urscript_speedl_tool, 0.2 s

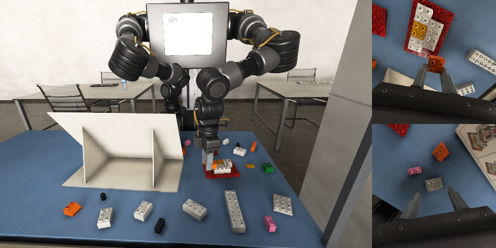R -70 363 774, 0 100 0, -60 0 -80, 62. L 67 369 518, 0 100 0, 22 0 -98, 31. Base. Camera 436, -1 38 92, 100 2 0

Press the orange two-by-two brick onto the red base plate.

speedl(in_tool([0.000, 0.000, 0.000, 0.00, 0.00, 0.00]), a=5) # right
rq_move(111) # right
speedl(in_tool([0.016, -0.082, 0.026, -0.02, -0.01, 0.51]), a=5) # left
rq_move(254) # left
set_base([0.000, 0.000, 0.00])
